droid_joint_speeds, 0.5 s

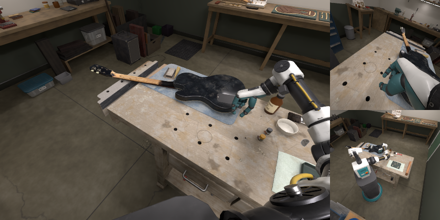R joints 16 64 79 101 -91 -43, 390 -480 144, -23 25 -94, 72 69 0, 7, tips 15 31 124, 15 62 125, 6 44 74, -10 40 66, -21 39 59. Torso joints 461. Base. Head -18 48. Camera 66 -31 661, 64 -20 -74, -31 -95 0

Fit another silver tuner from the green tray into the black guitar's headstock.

[0.00, 0.00, 0.00, 0.00, 0.00, 0.00, 0.93, 0.000, 0.000, 0.000, 0.000, 0.000, 0.000, 0.000, 0.000, 0.000, 0.000, 0.000, 0.000, 0.000, 0.000, 0.000, 0.000, -0.153, -0.125, -0.044, 0.00, 0.00]
